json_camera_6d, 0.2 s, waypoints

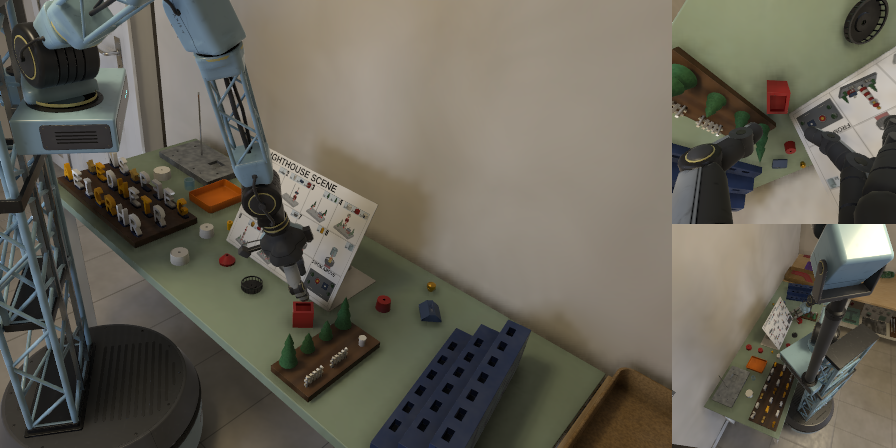R -81 132 1305, 25 71 65, -11 -65 75, 56, tips 0 -41 176, 30 125 157, 0 38 178, -30 125 157. Base. Camera 951, 8 -84 -54
{"arm": {"position": [-0.081, 0.132, 1.305], "rotation": [-0.961, 0.262, 0.086, -0.110, -0.649, 0.753], "gripper": 0.056, "thumb": [0.000, -0.041, 0.176], "index": [0.030, 0.125, 0.157], "middle": [0.000, 0.038, 0.178], "ring": [-0.030, 0.125, 0.157]}, "base": [0.000, 0.000, 0.000]}

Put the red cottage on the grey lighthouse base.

{"arm": {"position": [-0.083, 0.150, 1.316], "rotation": [-0.961, 0.262, 0.085, -0.110, -0.647, 0.754], "gripper": 0.056, "thumb": [0.000, -0.041, 0.176], "index": [0.030, 0.125, 0.157], "middle": [0.000, 0.039, 0.178], "ring": [-0.030, 0.125, 0.157]}, "base": [0.000, 0.000, 0.000]}
